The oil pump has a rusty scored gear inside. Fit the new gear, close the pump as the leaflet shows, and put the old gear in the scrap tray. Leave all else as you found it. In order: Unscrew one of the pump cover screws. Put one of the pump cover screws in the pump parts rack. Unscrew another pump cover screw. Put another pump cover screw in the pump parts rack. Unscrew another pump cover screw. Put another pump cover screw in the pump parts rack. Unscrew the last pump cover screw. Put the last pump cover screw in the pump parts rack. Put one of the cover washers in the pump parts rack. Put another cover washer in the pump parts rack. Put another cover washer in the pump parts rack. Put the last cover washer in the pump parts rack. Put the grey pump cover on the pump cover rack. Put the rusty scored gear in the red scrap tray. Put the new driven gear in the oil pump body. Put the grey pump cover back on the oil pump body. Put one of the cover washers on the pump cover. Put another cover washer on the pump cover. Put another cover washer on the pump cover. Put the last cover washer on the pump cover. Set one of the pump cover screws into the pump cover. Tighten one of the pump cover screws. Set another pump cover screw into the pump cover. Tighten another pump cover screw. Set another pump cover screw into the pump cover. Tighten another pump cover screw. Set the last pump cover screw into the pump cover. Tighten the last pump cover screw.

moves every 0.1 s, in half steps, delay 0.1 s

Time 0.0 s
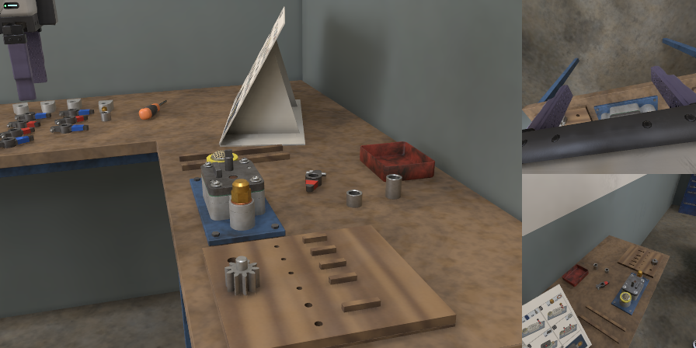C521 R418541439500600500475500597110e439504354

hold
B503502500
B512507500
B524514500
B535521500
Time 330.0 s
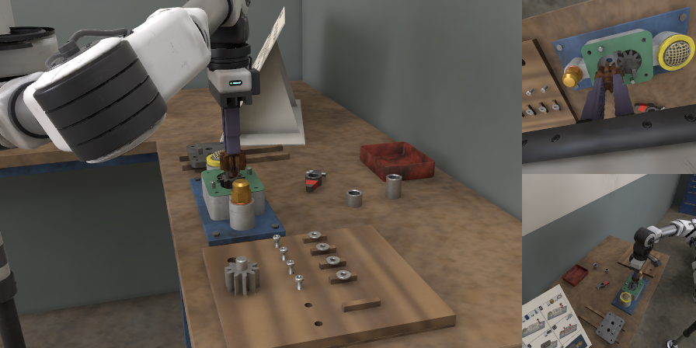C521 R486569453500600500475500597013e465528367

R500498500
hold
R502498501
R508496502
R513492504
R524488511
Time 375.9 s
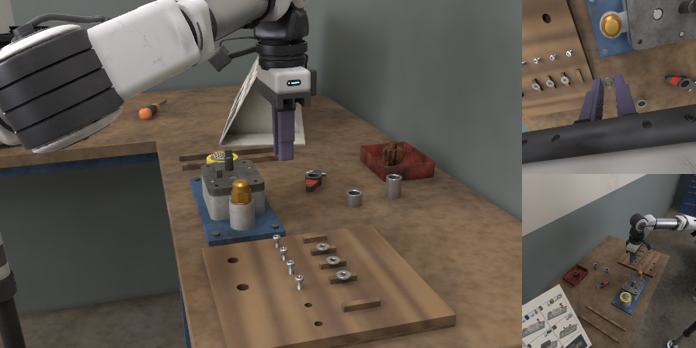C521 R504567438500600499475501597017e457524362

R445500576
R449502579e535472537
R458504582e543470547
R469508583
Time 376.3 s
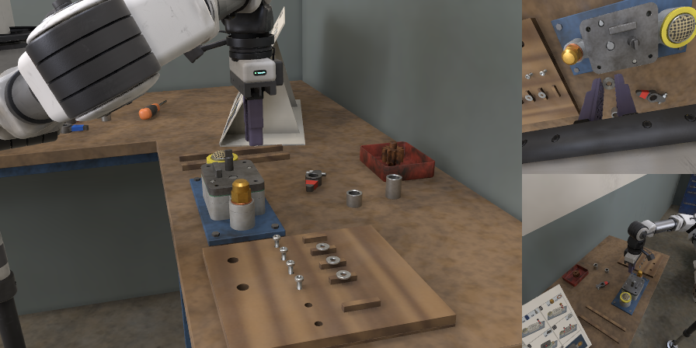C521 R493566455500600499475501597017e464519369

R478520573
R484532558
R490540535
R496542515
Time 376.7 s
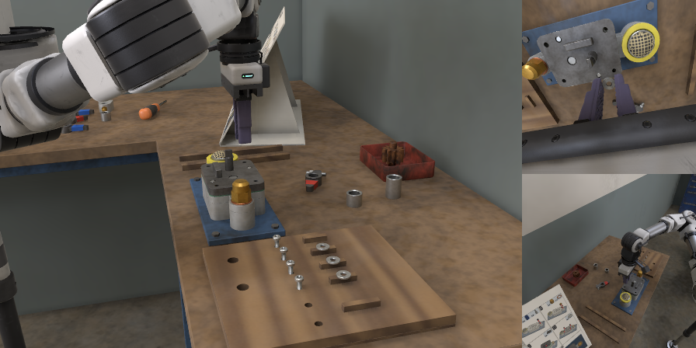C521 R489573470500600499475500597017e475517381

R501538502
R502530501
R502520501
R500510500
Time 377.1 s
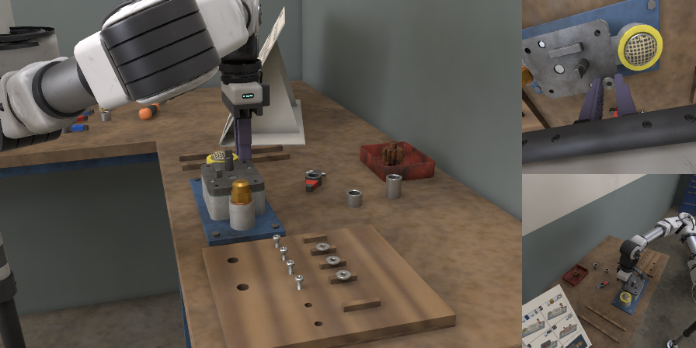C521 R489579470499600500475500597017e476519381

R500504500
hold
hold
R500502500
hold
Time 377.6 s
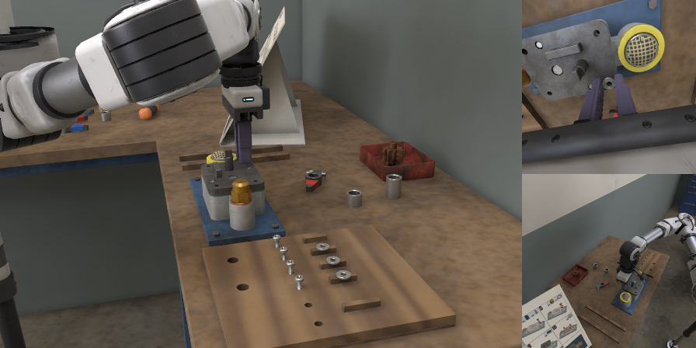C521 R489580470500600500475500597017e477520381

R498504499
R498504499
hold
hold
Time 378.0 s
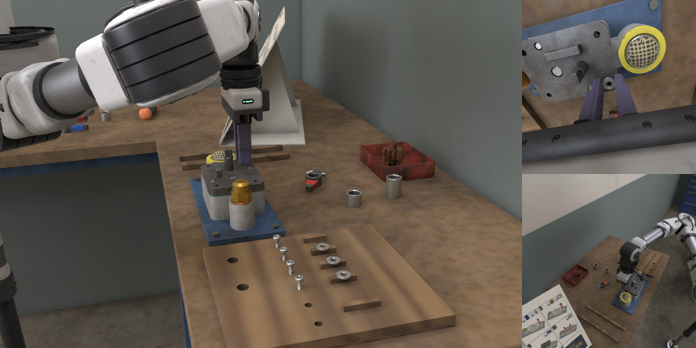C521 R489581470500600500475500597017e477520381

hold
R502500501
hold
R502502501
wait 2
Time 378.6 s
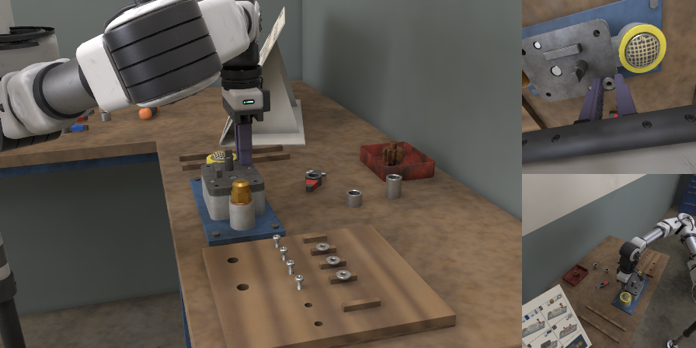C521 R489581470500600500475500597017e477520381

R500500500500500500515
R500500500500500500508
hold
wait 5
R500494500
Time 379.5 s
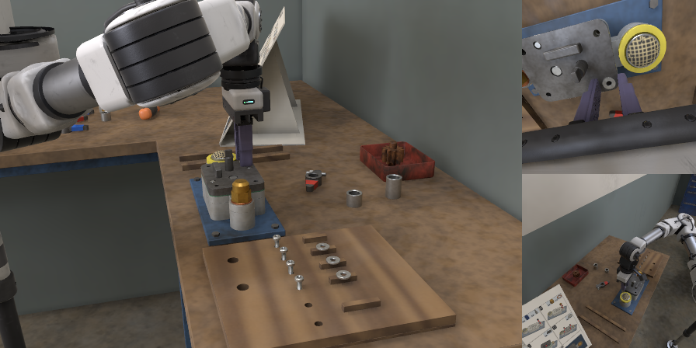C521 R489581470500600500475500597025e477520381

R500484500
R502472501
R503464497
R509458482
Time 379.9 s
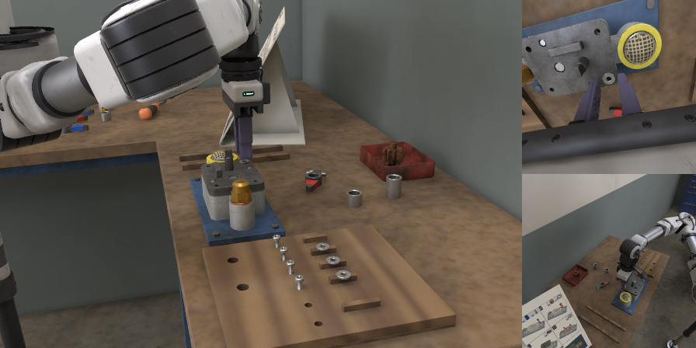C521 R489577470500600500475500597025e476519381

R516460465
R528470445e461498460
R536484431
R537494421
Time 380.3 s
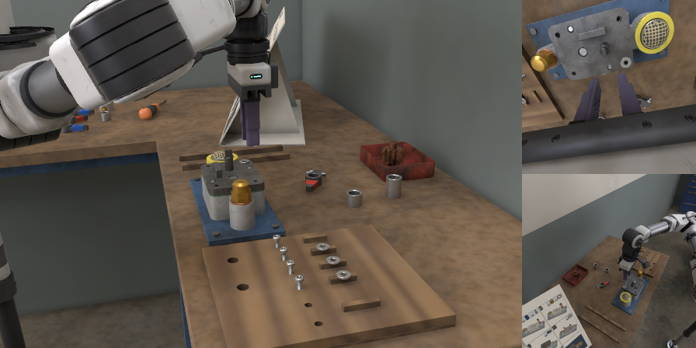C521 R494569461500600500475500597025e471517376

R537498419
R537498419
R535498420
R537500419
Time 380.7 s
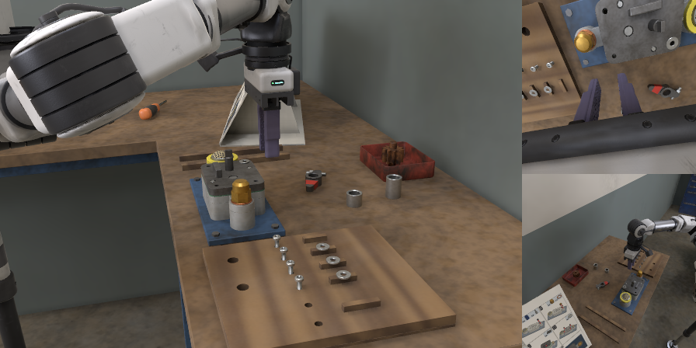C521 R502568442499600500475500597025e459524364

R541504420
R541506420e465514476
R539508421e467512478
R538514423e472516482
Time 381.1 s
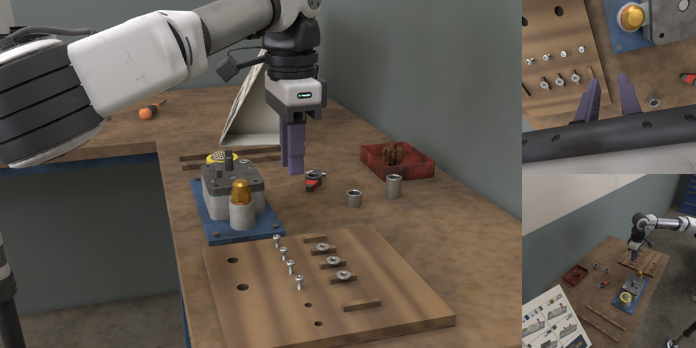C521 R510570425499600500475500597025e451527359

R539524428
R535544443
R525562461
R514566479
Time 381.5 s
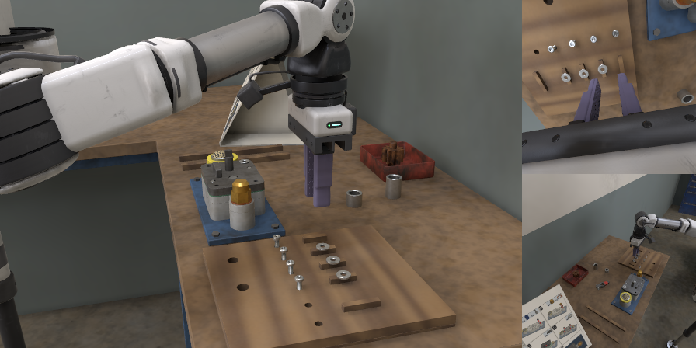C521 R516576413499600500475500597025e448531356

R507558491
R502546499
R502534501
R499522502
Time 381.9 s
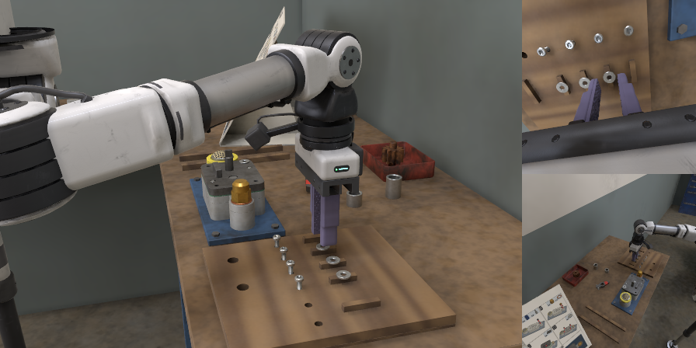C521 R518589411499600500475500597025e448539355

R499512502
hold
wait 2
R498502499
hold
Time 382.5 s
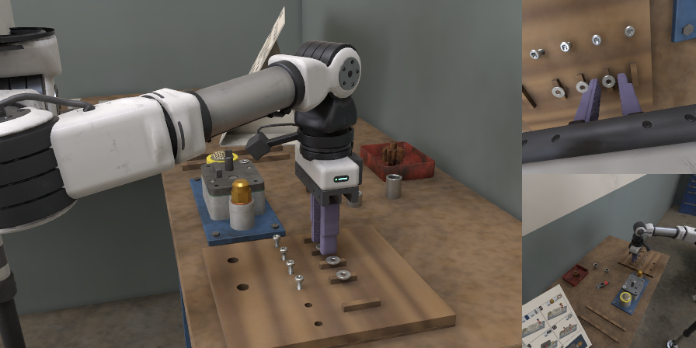C521 R518590412500600500475500597025e448540355

R498504499
hold
R500502500
hold
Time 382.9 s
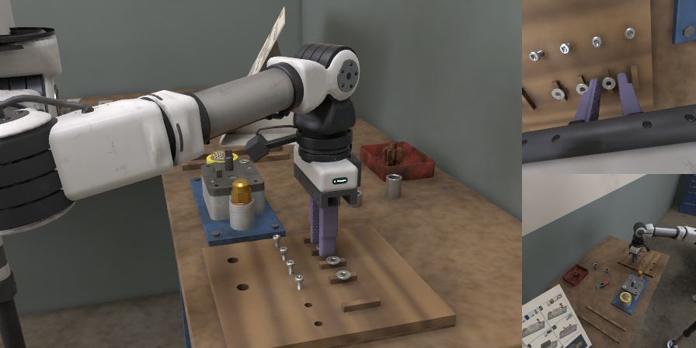C521 R518591412500600500475500597025e448540355

hold
R500500500500500500495
hold
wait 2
R500500500500500500495
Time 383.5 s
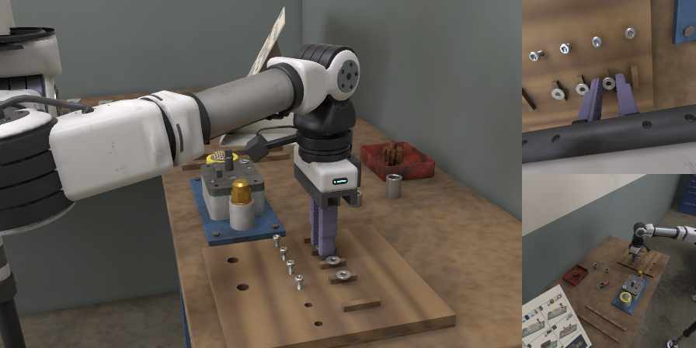C521 R518591411500600500475500597020e448540355

hold
R500500500500500500495
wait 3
R500494500
R501488498
R500478500
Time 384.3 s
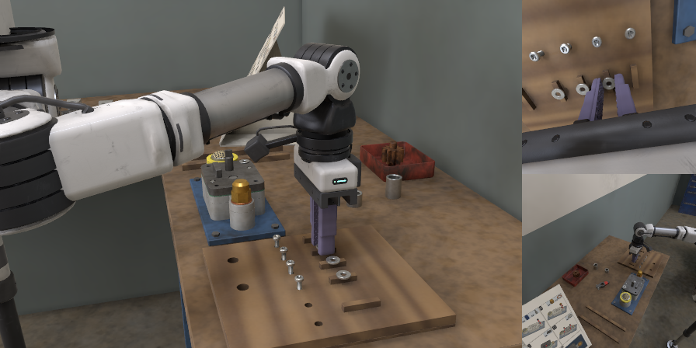C521 R518590411500600500475500597017e448539355

R500468500
R499454502
R497444503
R492436514
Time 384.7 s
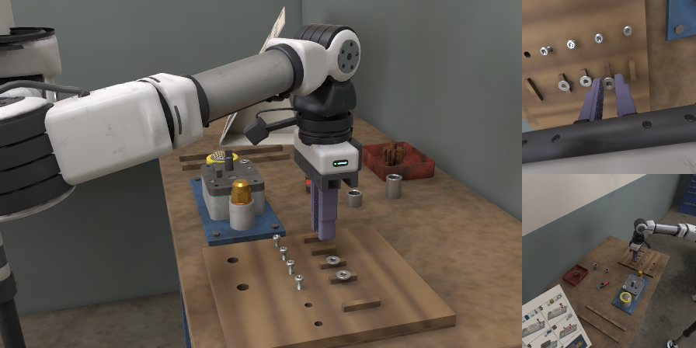C521 R518584411500600500475500597017e448536355

R484432527
R471442550
R460458570
R453478580
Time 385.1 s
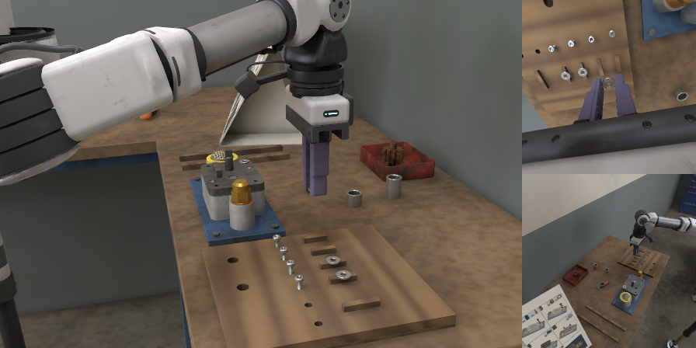C521 R514570417500600500475500597017e449529357

R448490581
R444498580
R443502578
R451512571
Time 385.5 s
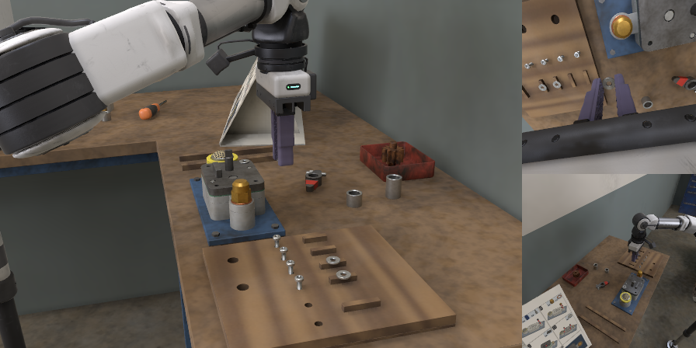C521 R504567435500600499475501597017e454524361

R461524560e528488520
R474536541
R487544523
R495542509
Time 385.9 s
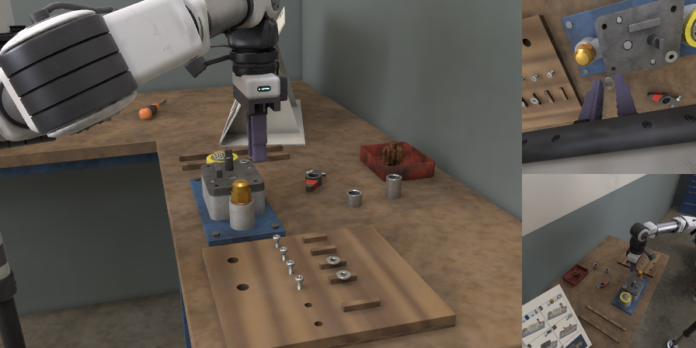C521 R495572447500600499475501597017e460522365

R498534501
R500520500
R501512498
hold
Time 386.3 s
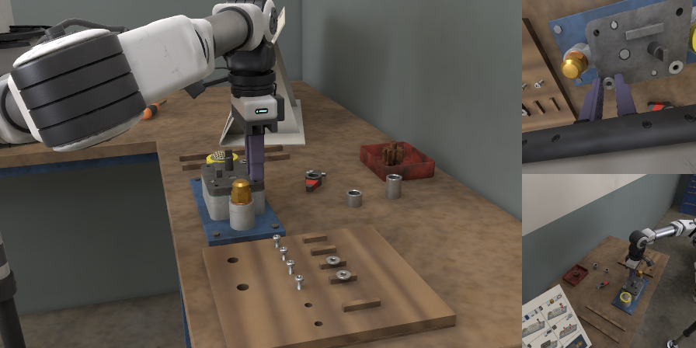C521 R495579448500600500475500597017e461526365

hold
hold
R500502500
R500504500
R500504500
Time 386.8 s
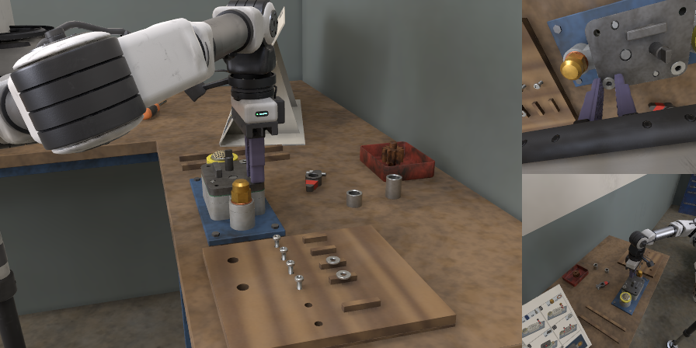C521 R495580448500600500475500597017e461526365

R500504500
hold
hold
hold
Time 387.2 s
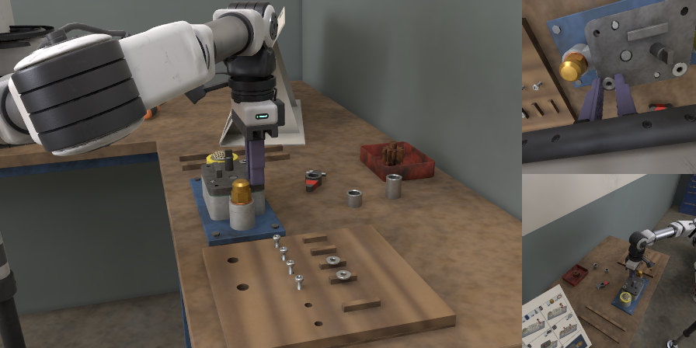C521 R495581448500600500475500597017e461526365

R500500500500500500514
R500500500500500500508
hold
hold
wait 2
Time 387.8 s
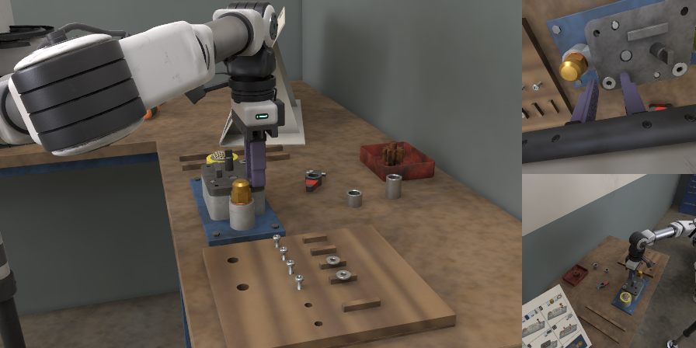C521 R495581448500600500475500597028e461526365

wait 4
R502492501
R502484501
R501470498
R502460494
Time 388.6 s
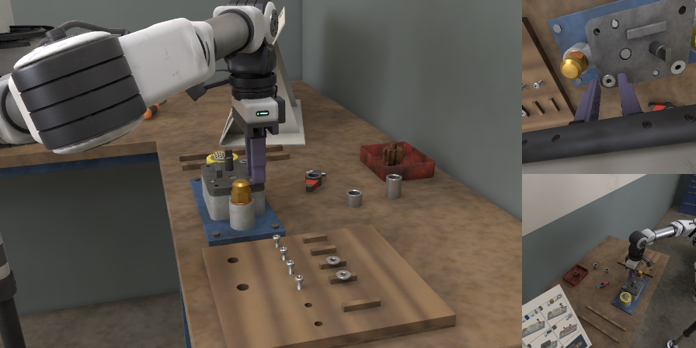C521 R495579448500600500475500597025e461526365

R512456480
R523458461
R536470439
R542484423
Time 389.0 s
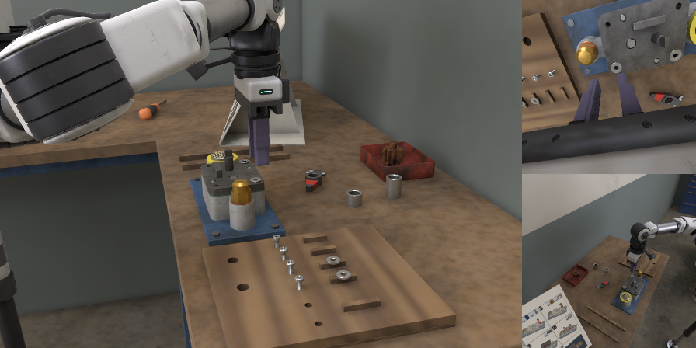C521 R497570444500600500475500597025e458523363

R546496415
R545502413
R547506413e466514480
R546510415
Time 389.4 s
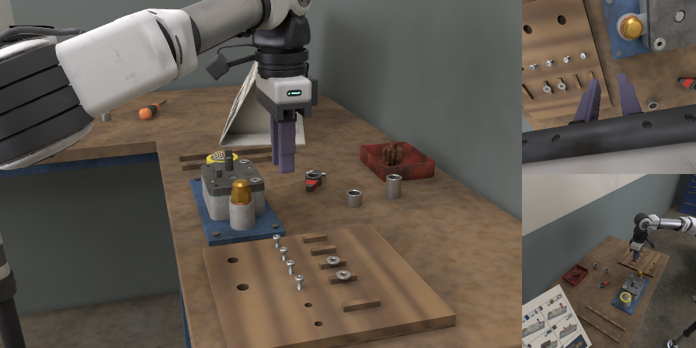C521 R506568427499600500475500597025e450527358

R547516420
R544524423
R537544436
R529562450
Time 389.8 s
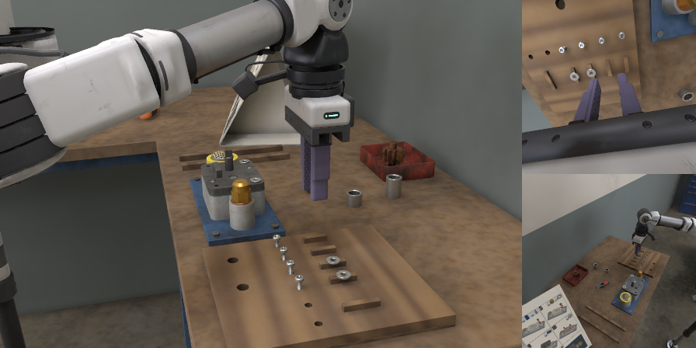C521 R516572409499600500475500597025e446531355

R519566470
R510562488
R502550499
R501538502
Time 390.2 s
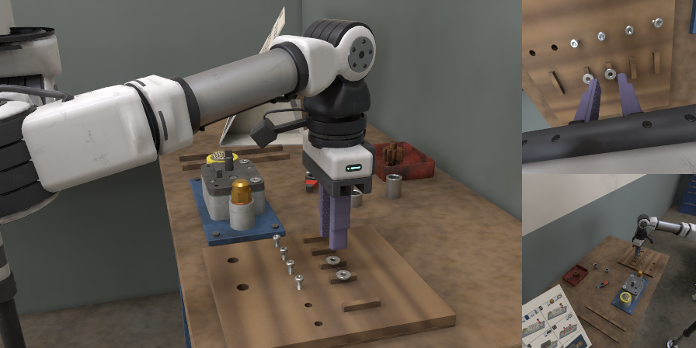C521 R520586402499600500475500597025e445540354

R499524502
R499512502
hold
hold
